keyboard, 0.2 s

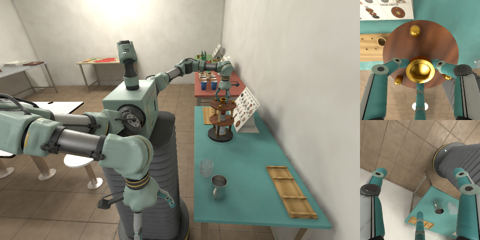R -117 491 292, 0 100 0, 7 0 100, 142, tips 0 -82 147, 71 41 147, -71 41 147. L 310 538 1206, 0 100 0, 42 0 -91, 53, tips 0 35 146, 30 -16 146, -30 -16 146. Base. Camera 867, -2 50 86, 100 4 0

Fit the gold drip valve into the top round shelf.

L> f5 x15
